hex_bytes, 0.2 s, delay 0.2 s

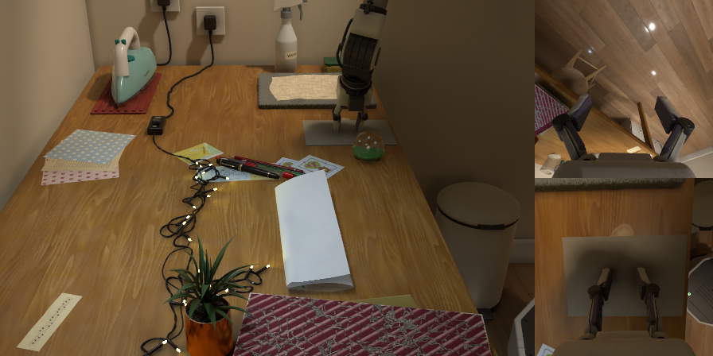R 188 596 1355, -2 92 39, 100 1 4, 40. L 597 377 479, 0 100 0, 72 0 -70, 96. Camera 1366, 0 48 88, 100 0 0

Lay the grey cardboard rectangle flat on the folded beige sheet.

8228EA80F8008008019647FC7F9801800800801000
